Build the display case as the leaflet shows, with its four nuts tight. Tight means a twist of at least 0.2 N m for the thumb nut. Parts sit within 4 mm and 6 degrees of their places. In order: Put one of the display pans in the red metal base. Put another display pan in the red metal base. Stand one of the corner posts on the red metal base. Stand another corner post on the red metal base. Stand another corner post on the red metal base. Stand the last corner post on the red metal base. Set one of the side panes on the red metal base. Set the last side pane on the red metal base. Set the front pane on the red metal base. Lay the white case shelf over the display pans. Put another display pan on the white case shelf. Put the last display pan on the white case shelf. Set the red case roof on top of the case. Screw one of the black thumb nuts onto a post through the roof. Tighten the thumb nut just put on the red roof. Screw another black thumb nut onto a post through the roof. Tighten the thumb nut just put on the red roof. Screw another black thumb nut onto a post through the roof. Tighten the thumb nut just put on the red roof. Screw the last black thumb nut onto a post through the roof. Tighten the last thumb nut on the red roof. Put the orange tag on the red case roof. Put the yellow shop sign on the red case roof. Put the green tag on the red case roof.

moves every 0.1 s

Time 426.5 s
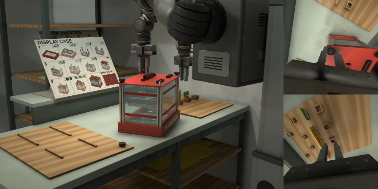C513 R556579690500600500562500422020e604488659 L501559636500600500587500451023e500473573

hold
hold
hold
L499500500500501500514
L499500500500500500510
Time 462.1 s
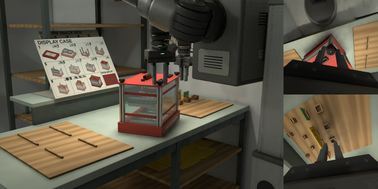C513 R556579690500600500562500422020e604488659 L516559563500600500405500470034e464465544

hold
hold
L501497500500492500500
L501494500500484500500
L501495500500477500500
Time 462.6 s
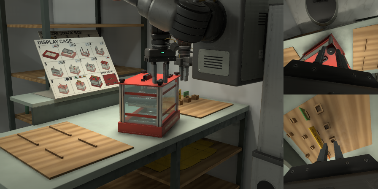C513 R556579690500600500562500422020e604488659 L516558563500600500407500464034e464464544

L500498500500472500500
L500499500500461500500
L499499500500451500500e502495498
L500500500500445500500e503494499
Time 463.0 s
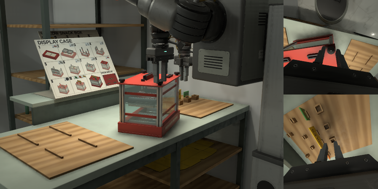C513 R556579690500600500562500422020e604488659 L516557563500600500438500421034e464463543

L500500499500443500500e503495499
L501500499500443500500e502497499
L500500500500443500500e502497499
L500500500500443500500e502497500
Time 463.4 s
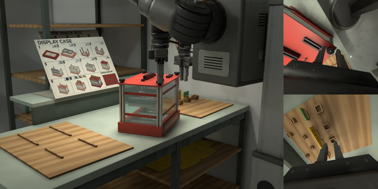C513 R556579690500600500562500422020e604488659 L517557563500600500512500401034e465461543

L500499500500443500500e501496500
L500500499500443500500e501497500
L500500499500443500500e501497499
L500500500500443500500e502496499
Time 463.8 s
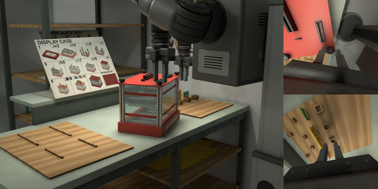C513 R556579690500600500562500422020e604488659 L516557563500600500578500438034e466460543

L500499500500443500500e502496499
L500499500500443500500e502496499
L500500500500443500500e502497500
L500500500500443500500e502497500
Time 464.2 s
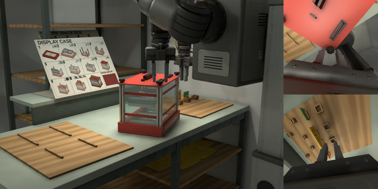C513 R556579690500600500562500422020e604488659 L516557563500600500599500511034e467458542

L500500500500443500500e502496500
L500500500500442500500e503496500
L500500500500442500500e503497500
L501500500500443500500e502497500
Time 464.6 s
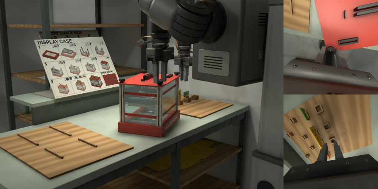C513 R556579690500600500562500422020e604488659 L516557563500600500562500578034e467457542

L501500500500443500500e503497500
L500500500500443500500e503496500
L499500500500443500500e502496500
L499499500500443500500e502496500
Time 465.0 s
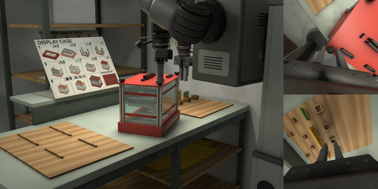C513 R556579690500600500562500422020e604488659 L516557563500600500489500599034e468455542

L500499500500443500500e502497499
L500500499500442500500e502497499
L500500499500445499500e502497499
L500500499500454499500
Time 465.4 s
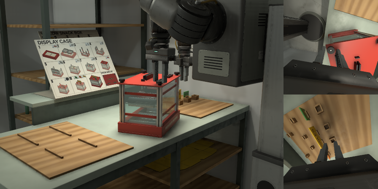C513 R556579690500600500562500422020e604488659 L516557563500600500422500563034e469454542

L500500500500465500500
L500503500500473500500
L500506501500478500500
L500505501500487500500
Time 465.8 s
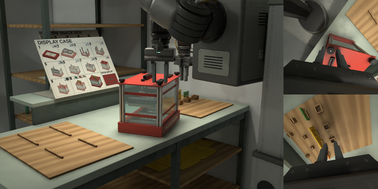C513 R556579690500600500562500422020e604488659 L516558563500600501404500526034e469454543

hold
hold
L500500499
hold
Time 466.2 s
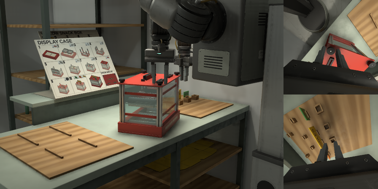C513 R556579690500600500562500422020e604488659 L516559564500600501402500522034e469455543

hold
L500500499
hold
hold
L500500499
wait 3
L500499500500500500466
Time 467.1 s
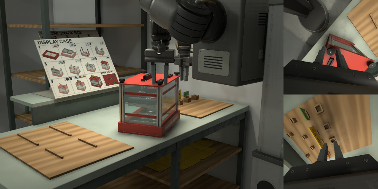C513 R556579690500600500562500422020e604488659 L516559563500600501403500522034e469455543

hold
hold
hold
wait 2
L500501500500504500500
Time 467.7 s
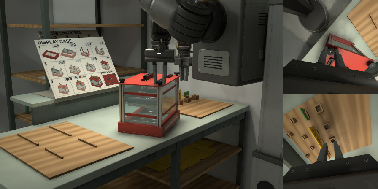C513 R556579690500600500562500422020e604488659 L516559563500600501403500522023e469455543

L500501499500511500500
L500501499500519500500
L500501499500525500500
L500501499500535500500e500501500
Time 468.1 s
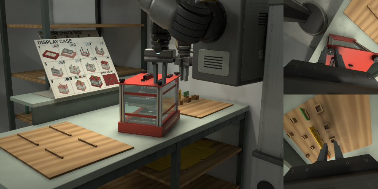C513 R556579690500600500562500422020e604488659 L516559563500600501408500539023e469456543

L500501499500546500500e500502500
L500501499500555500500e499503501
L501501499500559500500e498505502
L501501499500559500500e499505502
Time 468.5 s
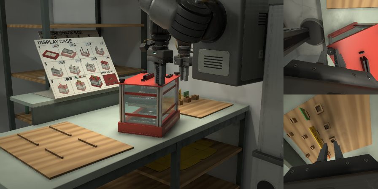C513 R556579690500600500562500422020e604488659 L516559563500600501458500591023e468456543

L501501499500559501500e499505501
L501501499500559501500e499505501
L501501499500559500500e498505502
L501501500500559500500e498504502
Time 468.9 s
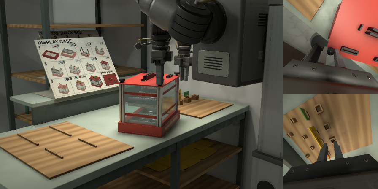C513 R556579690500600500562500422020e604488659 L516559563500600500536500593023e467458543

L500501500500560500500e498504502
L500501500500560500500e498505501
L500501500500559500500e498505501
L500501500500559500500e499505501
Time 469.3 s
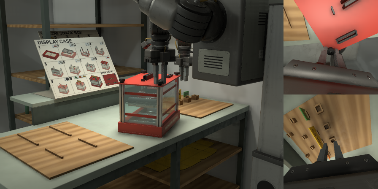C513 R556579690500600500562500422020e604488659 L516559563500600500592500539023e466459543

L500501500500559500500e499505501
L500501499500558500500e499505501
L500501499501559500500e499505501
L500501499501560500500e498505501
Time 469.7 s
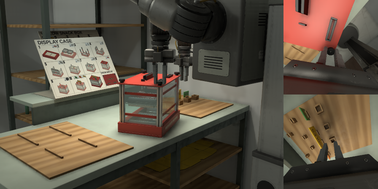C513 R556579690500600500562500422020e604488659 L516559563500600500592500461023e466461543

L500501499500559500500e498505501
L500501499500559501500e499505501
L500501499501559500500e499504501
L500501499501559500500e498504501
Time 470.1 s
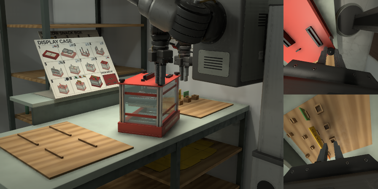C513 R556579690500600500562500422020e604488659 L516559563500600500535500406023e465462544

L500501499500559500500e498504501
L500501499500559500500e499505500
L500501499500559500500e498504501
L500501499500558500500e498504501
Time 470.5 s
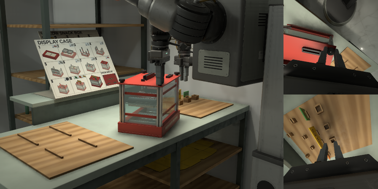C513 R556579690500600500562500422020e604488659 L517559563500600500457500410023e465464544

L500501499500559500500e498505501
L500501499500552500500e498504500
L501501499500542500500
L501501499500527500515
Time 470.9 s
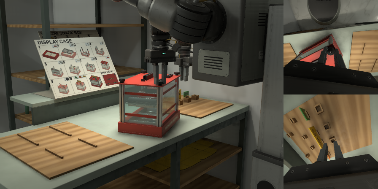C513 R556579690500600500562500422020e604488659 L516559563500600500409500459023e464465544

L501501499500513500511
hold
hold
hold
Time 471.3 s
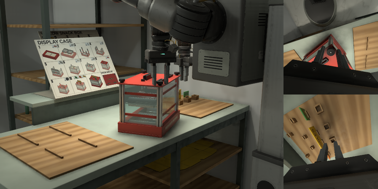C513 R556579690500600500562500422020e604488659 L517559563500600500404500470038e464465544

hold
hold
hold
hold
hold
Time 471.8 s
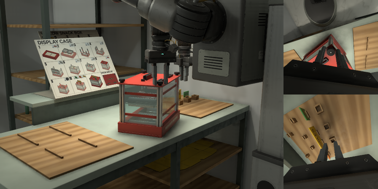C513 R556579690500600500562500422020e604488659 L517559563500600500405500470034e464465544

L500496500500493500500
L499493500500484500500
L499494500501477500500
L500497500500472500500
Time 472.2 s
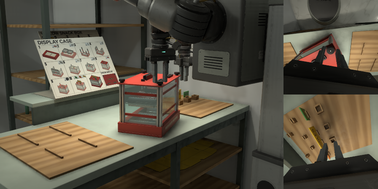C513 R556579690500600500562500422020e604488659 L516557563500600500414500449034e464464543

L501500500500462500500e502496500
L501501500500451500500e502495500
L500500500500446500500e501496499
L500499500500443500500e501496499
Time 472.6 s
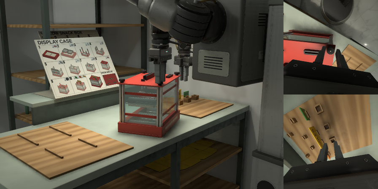C513 R556579690500600500562500422020e604488659 L517557563500600500462500407034e465462543

L500499500500443500500e501496499
L500500499500443500500e501496499
L500500500500443500500e501497499
L499500500500443500500e501497499
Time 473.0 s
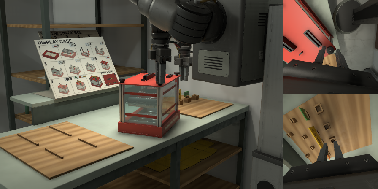C513 R556579690500600500562500422020e604488659 L516557563500600500538500408034e465461543

L500500500500443500500e501496499
L500500500501444500500e501496499
L500500500501443500500e502496499
L500500500500443500500e501496499
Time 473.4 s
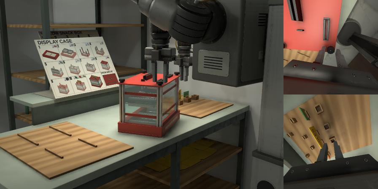C513 R556579690500600500562500422020e604488659 L516557563500600500592500460034e466460542

L500500500500443500500e501496500
L500500500500443500500e502497500
L500500500500443500500e502496500
L501500500500444500500e502497500
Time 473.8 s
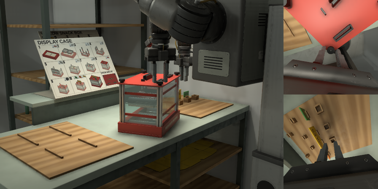C513 R556579690500600500562500422020e604488659 L516557563500600500593500537034e467458542

L500500500500444500500e502496500
L500500500500444500500e502496500
L500500500500443500500e502496500
L500500500500445500500e502497500
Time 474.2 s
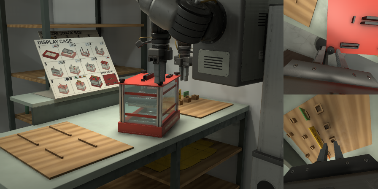C513 R556579690500600500562500422020e604488659 L516558563500600500541500591034e468457542

L500500499500454500500e501498500
L500501499500465500500e501498500
L500504499500473500500
L499506499500478500500
